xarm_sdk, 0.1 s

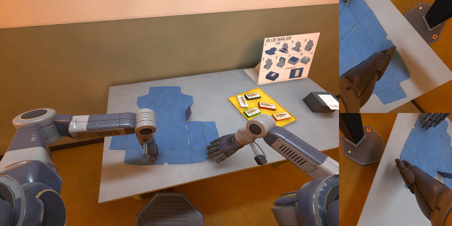R 330 -287 36, -2 -41 -91, 6 91 -41, 27, tips 55 104 74, 27 144 97, 5 148 109, -18 145 98, -40 121 88. L 318 142 73, -8 71 -70, -9 70 71, 27, tips 56 -104 74, 27 -140 101, 4 -151 105, -17 -145 97, -39 -121 88. Base. Head 0 53. Camera 103 -2 655, 61 0 -79, 0 -100 0
right.set_servo_cartesian([330.0, -287.2, 35.8, -156.1, 0.3, 176.7])
right.set_gripper_position(236)
right.move_thumb(55.4, 104.0, 74.5)
right.move_index(26.5, 143.7, 96.7)
right.move_middle(4.6, 147.5, 109.1)
right.move_ring(-17.6, 144.6, 97.8)
right.move_little(-39.6, 121.0, 87.8)
left.set_servo_cartesian([317.6, 141.9, 73.5, 134.5, 0.6, -173.3])
left.set_gripper_position(235)
left.move_thumb(55.7, -103.8, 74.4)
left.move_index(26.6, -140.1, 101.2)
left.move_middle(4.1, -150.7, 105.0)
left.move_ring(-17.3, -145.0, 97.3)
left.move_little(-39.5, -120.6, 88.2)
base.move(0.0, 0.0, 0.0)
head.move(0.1, 52.7)

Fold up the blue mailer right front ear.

right.set_servo_cartesian([330.5, -285.1, 23.8, -160.1, 0.1, 176.7])
right.set_gripper_position(288)
right.move_thumb(55.4, 104.4, 74.6)
right.move_index(26.5, 143.3, 97.0)
right.move_middle(2.6, 162.5, 87.1)
right.move_little(-40.1, 123.0, 85.1)
left.set_servo_cartesian([318.4, 142.1, 67.8, 131.9, -0.1, -173.4])
left.set_gripper_position(280)
left.move_thumb(55.8, -103.9, 74.4)
left.move_index(26.6, -142.3, 98.1)
left.move_middle(3.1, -160.0, 91.6)
left.move_ring(-17.2, -145.1, 97.1)
left.move_little(-40.1, -123.0, 85.0)
base.move(0.1, 0.2, 0.0)
